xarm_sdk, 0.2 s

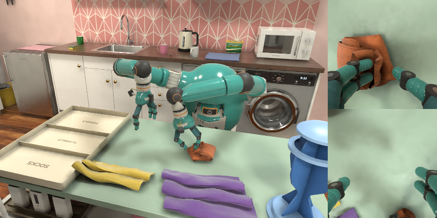R 538 -245 927, -3 1 -100, -96 26 3, 100, tips 0 -59 146, 12 58 147, -12 58 147. L 549 -35 844, -2 31 -95, 5 -95 -31, 29, tips 0 24 145, 12 -23 146, -12 -22 147. Base. Camera 1424 94 1408, -88 -25 -41, -28 96 1
right.set_servo_cartesian([538.4, -244.8, 927.2, 178.4, 0.2, -105.4])
right.set_gripper_position(674)
right.move_thumb(0.0, -59.3, 145.7)
right.move_index(11.5, 58.0, 147.0)
right.move_middle(-11.5, 57.7, 147.0)
left.set_servo_cartesian([549.0, -35.0, 844.2, -162.0, 0.5, 3.2])
left.set_gripper_position(197)
left.move_thumb(0.0, 23.9, 145.3)
left.move_index(11.5, -22.7, 146.5)
left.move_middle(-11.5, -22.1, 146.5)
base.move(0.0, 0.0, 0.0)

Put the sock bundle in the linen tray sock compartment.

right.set_servo_cartesian([538.4, -245.0, 927.3, 178.4, 0.2, -105.4])
right.set_gripper_position(676)
right.move_thumb(0.0, -59.5, 145.7)
right.move_index(11.5, 58.4, 147.0)
right.move_middle(-11.5, 58.1, 147.0)
left.set_servo_cartesian([550.1, -38.8, 857.7, -161.9, 0.5, 3.2])
left.set_gripper_position(192)
left.move_thumb(0.0, 23.6, 145.2)
left.move_index(11.5, -22.3, 146.5)
left.move_middle(-11.5, -22.6, 146.6)
